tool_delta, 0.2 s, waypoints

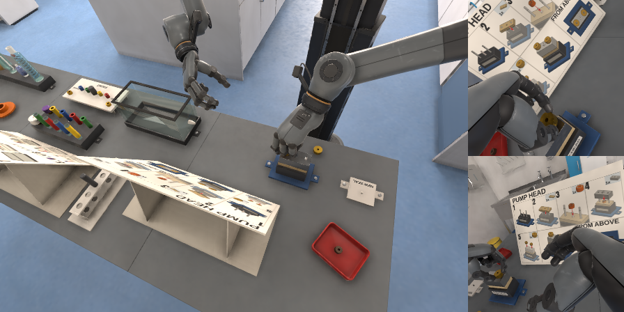R -80 448 490, 76 55 -34, -42 1 -91, 62, tips 17 7 124, 27 86 124, 6 86 124, -13 40 66. L 98 528 348, 2 100 0, 74 -1 67, 7, tips 17 -30 123, 25 -64 124, 6 -44 67, -13 -40 59. Base. Camera 1420, -7 85 53, 100 8 0

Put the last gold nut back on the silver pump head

R500502500500500500501t500500500i500500500m500500500r500500500 L495496500500500531501t500501500i500499500m500500502r500500502 B500500500
